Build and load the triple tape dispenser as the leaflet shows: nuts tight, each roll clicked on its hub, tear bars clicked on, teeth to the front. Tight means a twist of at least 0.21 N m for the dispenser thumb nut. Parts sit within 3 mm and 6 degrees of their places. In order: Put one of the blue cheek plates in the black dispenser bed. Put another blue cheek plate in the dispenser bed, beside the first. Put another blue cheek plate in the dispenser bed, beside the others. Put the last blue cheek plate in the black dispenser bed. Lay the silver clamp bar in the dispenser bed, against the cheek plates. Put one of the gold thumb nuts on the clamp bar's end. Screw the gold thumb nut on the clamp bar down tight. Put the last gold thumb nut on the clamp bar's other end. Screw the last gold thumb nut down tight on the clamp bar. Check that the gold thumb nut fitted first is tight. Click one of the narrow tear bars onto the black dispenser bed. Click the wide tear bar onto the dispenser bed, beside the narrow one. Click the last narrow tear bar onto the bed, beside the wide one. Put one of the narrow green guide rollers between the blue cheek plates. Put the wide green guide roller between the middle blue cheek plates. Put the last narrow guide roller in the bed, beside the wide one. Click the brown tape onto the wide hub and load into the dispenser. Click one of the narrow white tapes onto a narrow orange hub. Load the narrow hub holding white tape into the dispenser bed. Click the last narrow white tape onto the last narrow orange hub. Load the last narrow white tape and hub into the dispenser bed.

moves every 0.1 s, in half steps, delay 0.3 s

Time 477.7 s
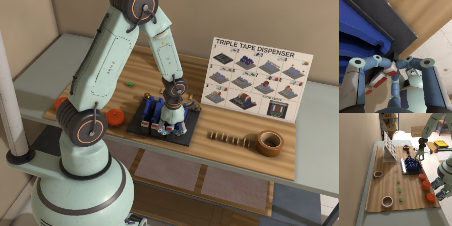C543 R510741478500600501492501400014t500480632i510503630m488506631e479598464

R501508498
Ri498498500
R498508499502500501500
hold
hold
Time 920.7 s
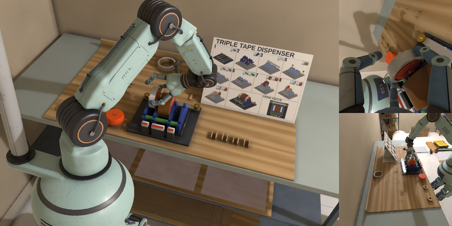C543 R490719517419553524551585485082t500458645i549521647m452521647e496616475

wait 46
R499502502
R499506502
R500508500
R502506501
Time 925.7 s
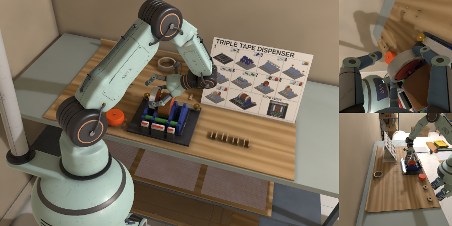C543 R490720517419553524551585485082t500458645i549521647m452521647e497617475

R500504500
R500504500
R500504500
R502504501
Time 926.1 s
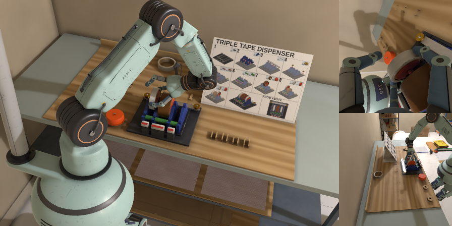C543 R490722517419553524551585485082t500458645i549521647m452521647e497618475

R500506500
R500506500
R500504500
R500504500
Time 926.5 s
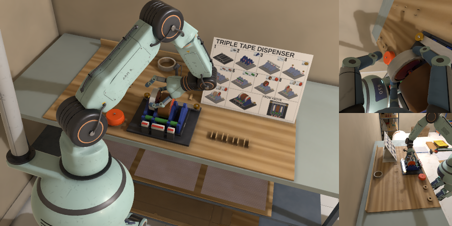C543 R490723517419553524551585485082t500458645i549521647m452521647e497618476

R500500500
hold
hold
hold
